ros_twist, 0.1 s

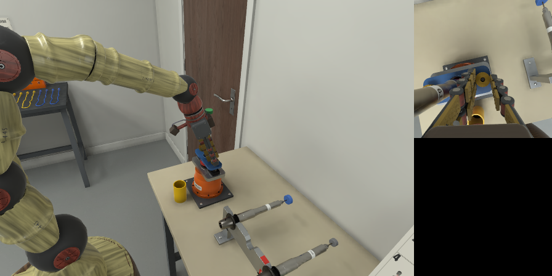R 531 63 1015, 33 -11 -94, -30 -95 1, 26. Camera 130 -501 1506, 47 72 -51, 84 -54 2

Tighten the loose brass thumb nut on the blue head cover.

twist: {linear: {x: 0.000, y: 0.000, z: 0.000}, angular: {x: -0.02, y: -0.03, z: 0.08}}
gripper: {position: 0.041}
